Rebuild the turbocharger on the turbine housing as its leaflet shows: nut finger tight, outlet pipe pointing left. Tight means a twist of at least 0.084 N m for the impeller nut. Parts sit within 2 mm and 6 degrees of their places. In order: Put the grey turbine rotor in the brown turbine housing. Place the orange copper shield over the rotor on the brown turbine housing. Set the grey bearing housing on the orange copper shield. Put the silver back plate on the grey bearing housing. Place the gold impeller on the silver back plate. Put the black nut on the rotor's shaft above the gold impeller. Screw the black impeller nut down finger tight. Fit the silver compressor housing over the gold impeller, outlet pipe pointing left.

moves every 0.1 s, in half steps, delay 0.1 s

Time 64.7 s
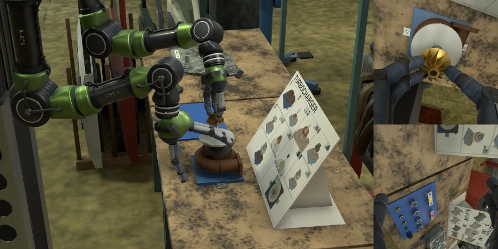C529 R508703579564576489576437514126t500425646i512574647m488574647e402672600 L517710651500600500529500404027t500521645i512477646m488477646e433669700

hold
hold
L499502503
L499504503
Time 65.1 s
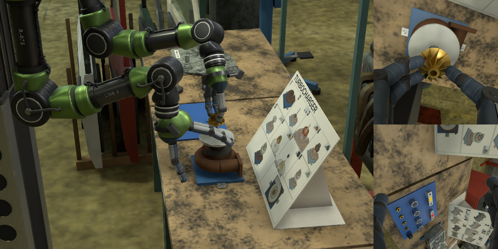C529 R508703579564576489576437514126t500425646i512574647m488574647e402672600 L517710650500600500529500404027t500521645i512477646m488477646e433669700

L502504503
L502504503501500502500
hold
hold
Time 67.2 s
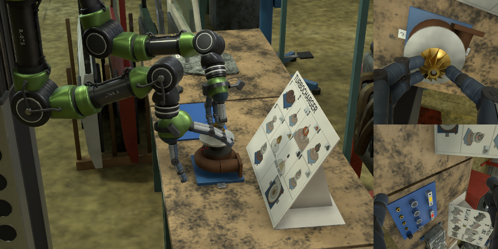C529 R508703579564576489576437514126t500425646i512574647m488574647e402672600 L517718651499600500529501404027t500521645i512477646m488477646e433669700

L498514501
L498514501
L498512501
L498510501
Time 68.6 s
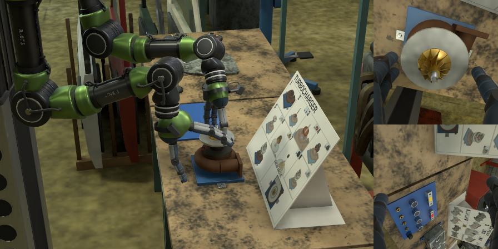C529 R508703579564576489576437514126t500425646i512574647m488574647e403672600 L518722651499600501529501404111t500565648i512437650m488437650e433669700

Lt500506498
hold
L498492501t500494500i500506500m500506500
L498478504t500488500i500511500m500511500
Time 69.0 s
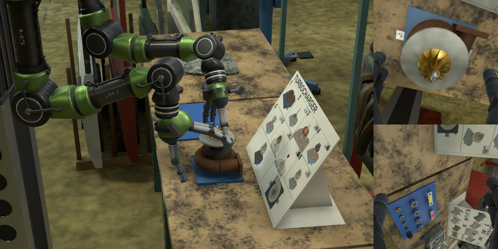C529 R508703579564576489576437514126t500425646i512574647m488574647e402672600 L517722651499600501529501404126t500575645i512427647m488427647e433669701

L499460510t500488500i500511500m500511500
L496444521500498500500t500489499i500510499m500510499
L496448541500494500500t500489499i500510499m500510499
L495478572500486500500t500489500i500511500m500511500
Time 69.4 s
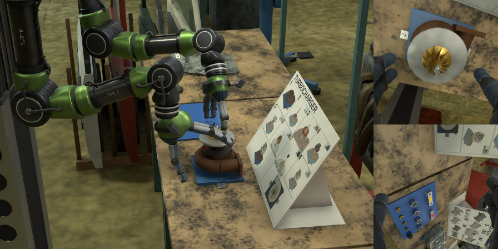C529 R508703579564576490576437514126t500425646i512574647m488574647e402672600 L517716653500600500529500404101t500560646i512442647m488442647e433669701

L496514601500480500500t500488500i500512500m500512500
L496540620500476500500t500487495i500512496m500512496
L496556629500476500500t500488491i500512492m500512492
L495562632502474499500t500486485i500513485m500513485
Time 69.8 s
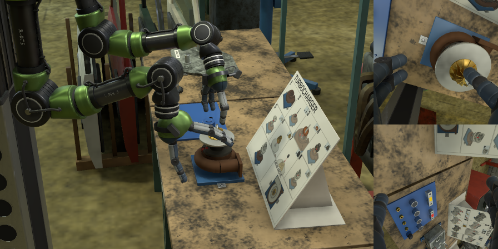C529 R508703579564576490576437514126t500425646i512574647m488574647e402672600 L517718668500600500539500408070t500544643i512457645m488457645e428670705

L495566632502474499500t500488489i500512488m500512488
L494566630502474499500t500489493i500511492m500511492
L496564629502474499500t500490497i500510497m500510497
L496564629502474499500t500496499i500503499m500503499
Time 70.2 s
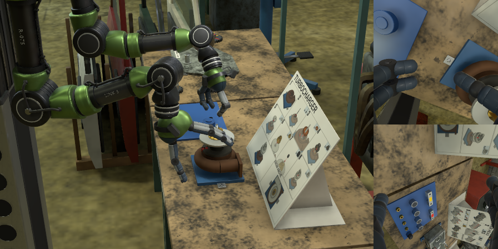C529 R508703579564576490576437514126t500425646i512574647m488574647e403672600 L517728689500600500552500414040t500529630i512472631m488472631e422671709

L497562631502474499500t500492496i500506498m500506498
L497564631502474499500t500497500i500504500m500504500
L495564628502474499500t500493497i500506498m500506498
L495560619502476499500t500500502i500501501m500501501
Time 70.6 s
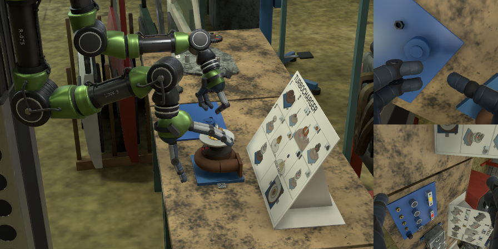C529 R508703579564576490576437514126t500425646i512574647m488574647e403672600 L517739710500600500564500423027t500522628i512478630m488478630e421671711

L494550601502480499500t500497499i500503499m500503499
L496536576502486499500t500502502i500499501m500500501
L496522549502490499500m500500501
L499510526i500499501m500499501
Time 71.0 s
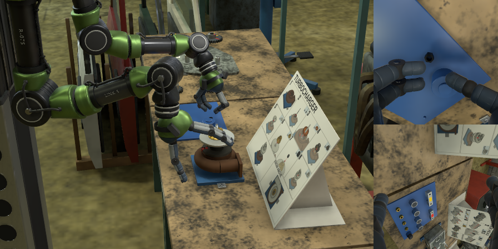C529 R508703579564576489576437514126t500425646i512574647m488574647e403672600 L516747725500600500571500430024t500521629i512480630m488480630e423671714

hold
hold
hold
L497502499500492500500
L499506498500484500500
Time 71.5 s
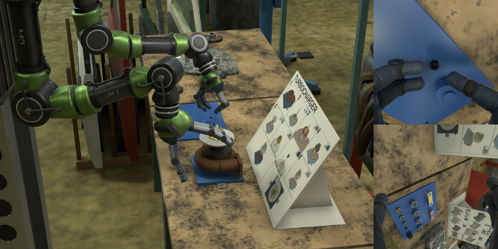C529 R508703579564576489576437514126t500425646i512574647m488574647e403672600 L516748728500600500573500431025t500522630i512479631m488479631e424671714

L497510499500470500500
L497514499500460500500
L497516499500454500500
L498518497500452500500
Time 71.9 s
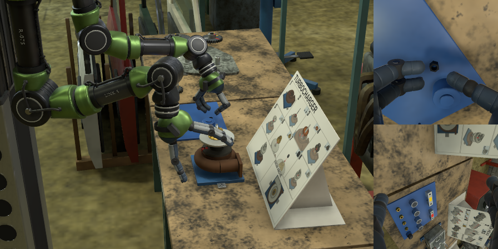C529 R508703579564576489576437514126t500425646i512574647m488574647e403672600 L516749728500600500581500442025t500522630i512479631m488479631e422671714

L498520497502458499500
L498520497502468499500
L499522498501480497500
L497522499
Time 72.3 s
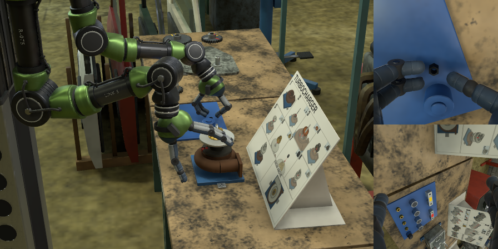C529 R508703579564576489576437514126t500425646i512574647m488574647e403672600 L516752727499600500593501462025t500522630i512479631m488479631e420671713

L498518501500496500500
L498512501
hold
hold
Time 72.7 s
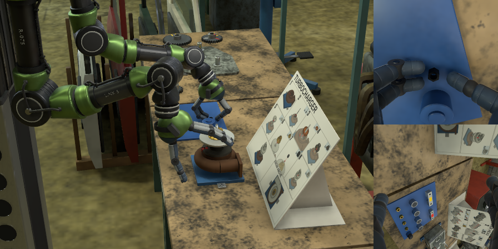C529 R508703579564576489576437514126t500425646i512574647m488574647e403672600 L517756727500600500594500467025t500522630i512479631m488479631e421671713

hold
Lt500495500i500505500m500505500
hold
Li500505500m500505500
Lt500496500i500505500m500505500
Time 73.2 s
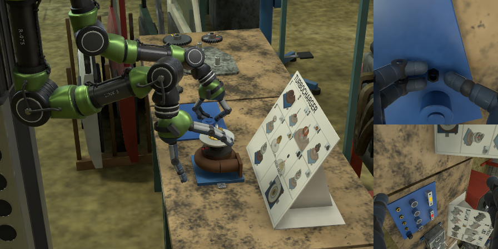C529 R508703579564576489576437514126t500425646i512574647m488574647e403672600 L517756727500600500594501466017t500517629i512483631m488483631e421671713

Lt500496501i500505500m500505500
Lt500496501i500505500m500505500
Lt500496501i500505500m500505500
Lt500495500i500505500m500505500
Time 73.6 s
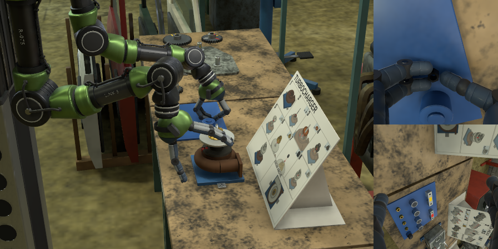C529 R508703579564576489576437514126t500425646i512574647m488574647e403672600 L517756727500600500594501466007t500513629i512488631m488489631e421671713

Lt500495500i500505500m500505500
Lt500501500i500506500m500500499
Lt500499499i500502499m500502499
L498502501500498500500t500497498i500503498m500503498
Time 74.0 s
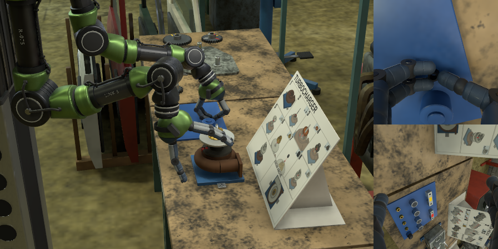C529 R508703579564576489576437514126t500425646i512574647m488574647e403672600 L517756727500600500594501466003t500511630i512492632m488491631e421671713

Lt500495497i500502497m500504498
hold
Lt500496498
Li500503498
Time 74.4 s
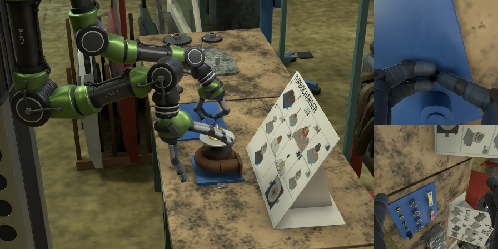C529 R508703579564576489576437514126t500425646i512574647m488574647e403672600 L517756727499600500594501467002t500510629i512491631m488491631e421671713

hold
hold
L500494500
L500488500
L499478498
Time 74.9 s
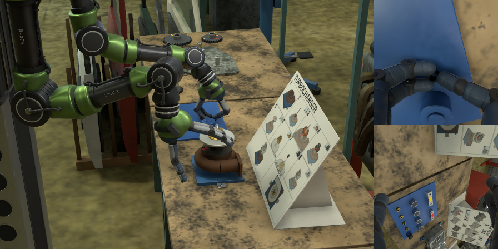C529 R508703579564576489576437514126t500425646i512574647m488574647e403672600 L517756727499600500594501467002t500510628i512491631m488491631e421671713

L497470499500502500500
L496462493
L497456483500504500500
L497452455501508502500
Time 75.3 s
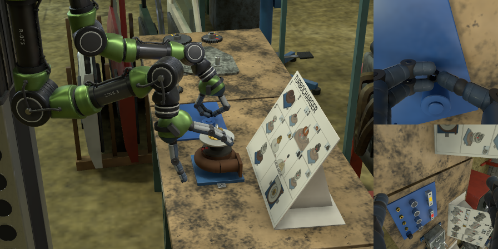C529 R508703579564576489576437514126t500425646i512574647m488574647e403672600 L517751727499600500594501467002t500510628i512491631m488491631e420671712

L499446427502514503500
L501440398501518506500
L502438383501520506500
L500438375501522506500
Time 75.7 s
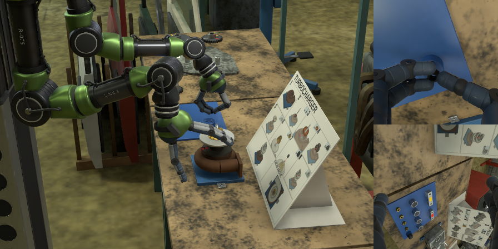C529 R508703579564576489576437514126t500425646i512574647m488574647e403672600 L517742715498600502591503460002t500510628i512491631m488491631e417672711

L499438374503522505500
L500438373503522505500
L503436373503522505500
L505436372501524506500
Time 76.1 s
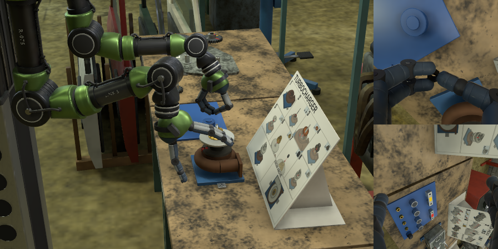C529 R508703579564576489576437514126t500425646i512574647m488574647e403672600 L517733695495600504586506449002t500510628i512491631m488491631e418672709

L504434371501524506500
L503436369502524508500
L503436369504522507500
L502442372503522505500
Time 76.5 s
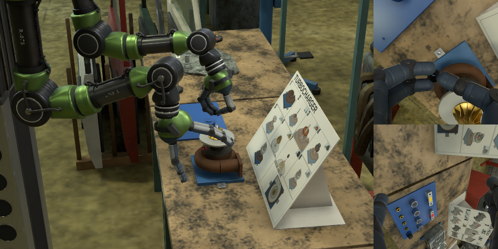C529 R508703579564576489576437514126t500425646i512574647m488574647e403672600 L518723674492599507578510438002t500510628i512491631m488491631e424671706

L501452377503520505500
L499472394502516503500
L498490416502512503500
L497500446
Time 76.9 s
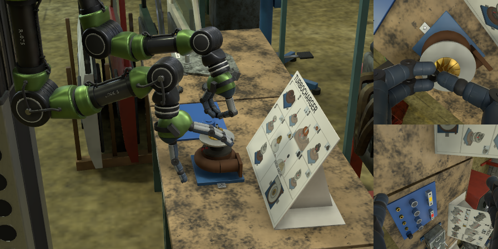C529 R508703579564576489576437514126t500425646i512574647m488574647e402672600 L518716656491599510571514431002t500510628i512491631m488491631e432669700

hold
hold
hold
hold
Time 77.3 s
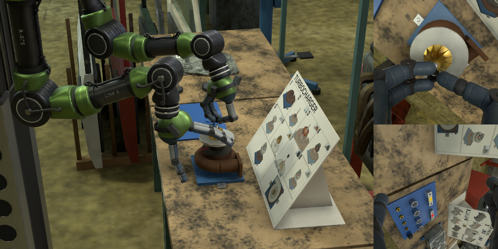C529 R508703579564576490576437514126t500425646i512574647m488574647e402672600 L518716650490599511569515429002t500510628i512491631m488491631e435668697

hold
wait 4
L498500504
L498502504
L498506504499498503500
